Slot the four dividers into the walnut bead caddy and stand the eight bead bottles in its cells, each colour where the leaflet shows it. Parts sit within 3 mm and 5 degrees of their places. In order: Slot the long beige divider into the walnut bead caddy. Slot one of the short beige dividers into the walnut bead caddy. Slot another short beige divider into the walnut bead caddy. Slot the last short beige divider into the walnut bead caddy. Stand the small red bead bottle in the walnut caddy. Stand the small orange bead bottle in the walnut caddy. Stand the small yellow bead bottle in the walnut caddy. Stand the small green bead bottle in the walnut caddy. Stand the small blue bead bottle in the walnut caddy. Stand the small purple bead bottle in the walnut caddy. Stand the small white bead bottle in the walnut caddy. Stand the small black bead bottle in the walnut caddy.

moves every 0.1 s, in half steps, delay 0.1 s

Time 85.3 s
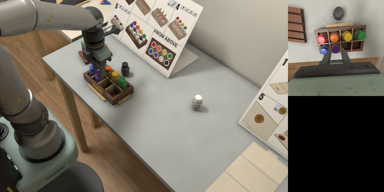C550 R459685437500600500567500426034e410589371

R593480474
R599494470
R602500469
R602500469
R604500470499500497505
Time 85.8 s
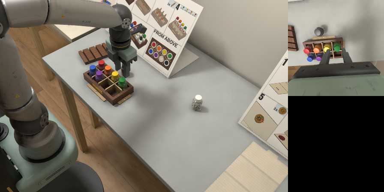C550 R483680430499600500567501426038e414588383

R603500472499500497504e540514595
R601500471500500500500e550522593
R601500471e562528581
R603502468
R601502471499500497503
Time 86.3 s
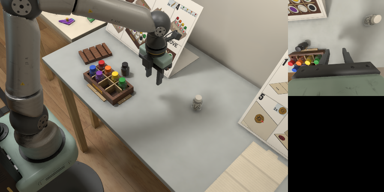C550 R512680422499600500568501426042e427593407

R603502472
R601502471
R597506471
R586510475
R561520482
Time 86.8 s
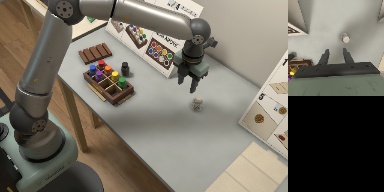C550 R540681414500600500568500426045e451605417

R535524490501500498504
R515520496
R504516500500500500497
R500510500
R500504500
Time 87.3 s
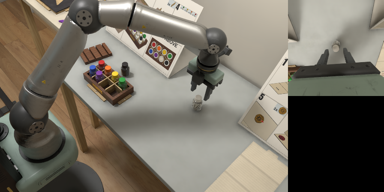C550 R549686411500600500568500426046e460611418

hold
hold
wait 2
R500508500
R497516501500500500495e500504509
R497522501e502506510
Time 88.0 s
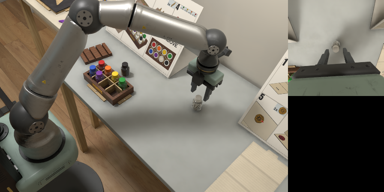C550 R549687411500600500568500426046e461611418

R498522499500500500487
R501516498
R500508500
R500504500
hold
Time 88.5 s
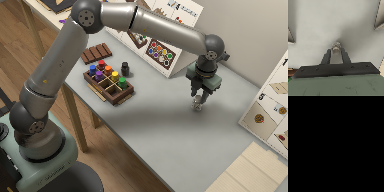C550 R549692411500600500568500426033e461612419

hold
R500500500500500500467
hold
hold
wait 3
R500478500
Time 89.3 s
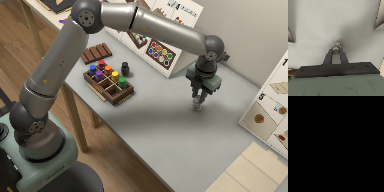C550 R549692411500600500568500426023e461612419

R497454501
R483428503
R468418507
R440432512
R415458518e415450488
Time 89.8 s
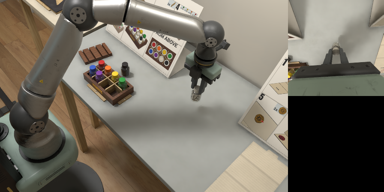C550 R545678412500600500568500426023e455607417

R400480522
R397496523
R397500523
R397498523
R395500523
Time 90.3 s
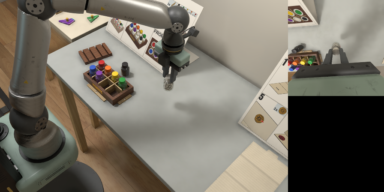C550 R519672418500600500568500426023e431594408

R395500523
R396500525
R394500524
R397498523
R400500522
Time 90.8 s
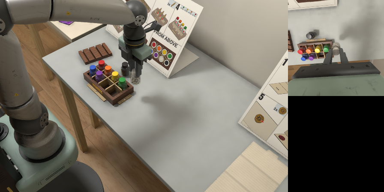C550 R490672424500600500568499426023e414588381

R401506523
R412514519
R444524512
R475532506
R492528503
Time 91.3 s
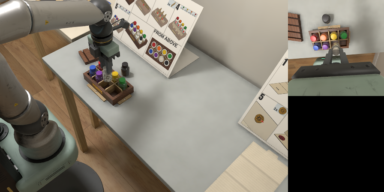C550 R466675430501600500568499426023e409589365

R497518501
R500508500
hold
hold
R502504501
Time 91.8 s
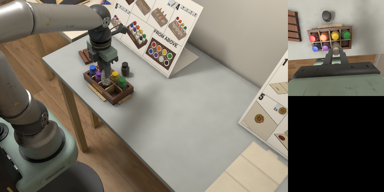C550 R465680430500600500568500426023e409589366

R502508501
R500512500
R500516500
R500522500
R500526500
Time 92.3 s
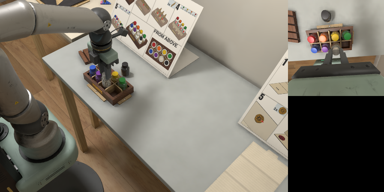C550 R465683430500600500568500426023e410589368

R500526500
R500522500
R500516500
R500510500
hold
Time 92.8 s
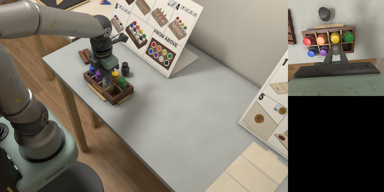C550 R465689430500600500568500426023e411588372

R500502500
hold
hold
R500502500500500500515
R500502500500500500510
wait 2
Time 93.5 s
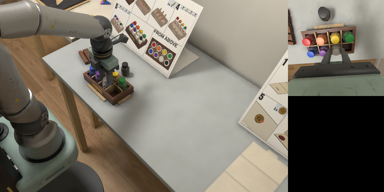C550 R465690430500600500568500426033e411588372

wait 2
R500482500e502502481
R503464503500500500505
R517458525
R534462551500500500510
R546476567
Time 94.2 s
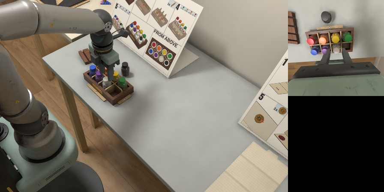C550 R467683432500600500568500426038e411589371

R551492572500500500503
R548508568
R540516556
R527520537
R515522520
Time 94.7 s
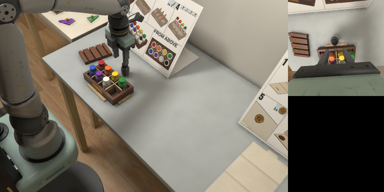C550 R479682450499600500568500426046e416589396

R507520510
R503514503
R500506500
hold
hold
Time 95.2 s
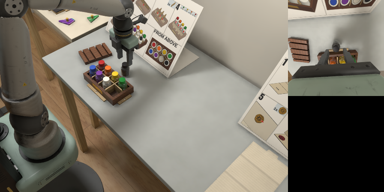C550 R482686453500600500568500426046e417590402

R500508500
R500516500500500500495
R500522500
R501524498500500500489
R501518498
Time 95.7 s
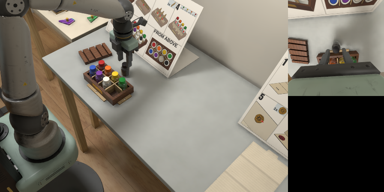C550 R482689453500600500568500426041e418590403

R500508500
hold
hold
R500500500500500500467
hold
